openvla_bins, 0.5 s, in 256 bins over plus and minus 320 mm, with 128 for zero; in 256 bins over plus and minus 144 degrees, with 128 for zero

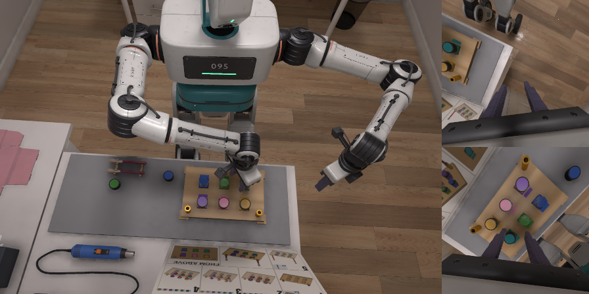R 57 112 955, -4 44 90, -48 -80 37, 52. L 340 115 917, -5 44 90, 86 -44 26, 49. Base. Camera 989, 5 -43 -90

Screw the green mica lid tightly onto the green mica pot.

88 127 127 130 107 84 104 128 128 128 128 128 128 97 128 128 128
